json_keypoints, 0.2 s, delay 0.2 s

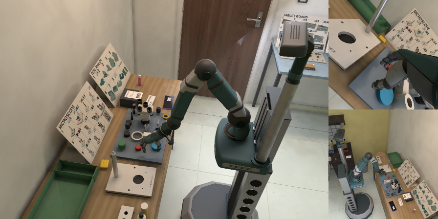R 496 81 72, 0 0 -100, 99 15 0, 60, tips 15 10 126, 26 85 127, 7 84 126. Base. Camera 276 1128 1321, 11 -74 -66, -98 -18 4
{"arm": {"points": [496.0, 80.9, 191.7, 456.4, 75.1, 71.7, 535.5, 86.9, 71.7], "thumb": [15.3, 9.6, 125.5], "index": [25.7, 84.8, 126.9], "middle": [7.5, 84.3, 126.0]}, "base": [0.0, 0.0, 0.000]}

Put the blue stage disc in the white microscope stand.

{"arm": {"points": [496.1, 76.6, 197.7, 449.8, 70.9, 77.8, 541.5, 83.3, 77.6], "thumb": [15.1, 3.3, 124.9], "index": [23.7, 90.8, 125.4], "middle": [6.2, 90.3, 125.3]}}
